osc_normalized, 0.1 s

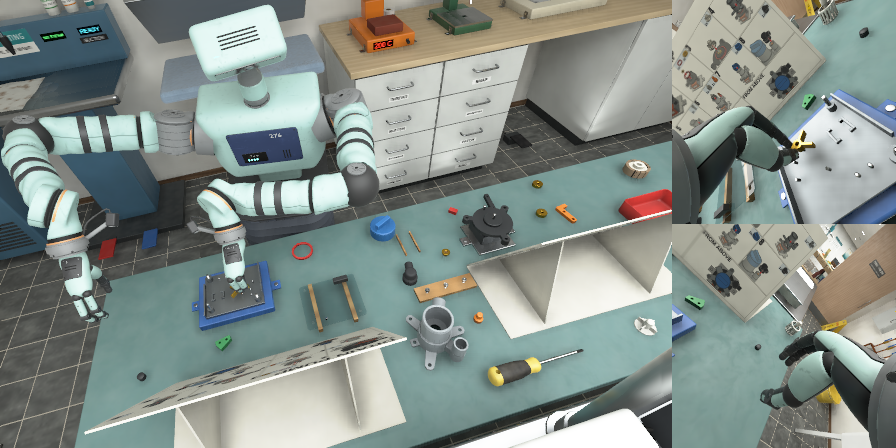R 559 -316 138, 0 0 -100, 99 13 0, 48, tips 13 9 104, 18 69 105, 4 70 105. L 508 -65 60, 0 0 -100, -98 -18 0, 0, tips 14 -32 104, 14 -46 104, 6 -38 53. Base. Camera 973 164 738, -67 0 -74, 9 99 -8

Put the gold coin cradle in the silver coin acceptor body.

[0.000, 0.000, 0.000, 0.000, 0.000, 0.000, -0.18, 0.000, 0.000, 0.000, 0.000, 0.000, 0.000, 0.000, 0.000, 0.000, 0.002, 0.006, -0.005, -0.029, -0.015, -0.005, 1.00, 0.000, 0.000, 0.000, 0.000, 0.000, 0.000, 0.000, 0.000, 0.000, 0.000, 0.000, 0.000]
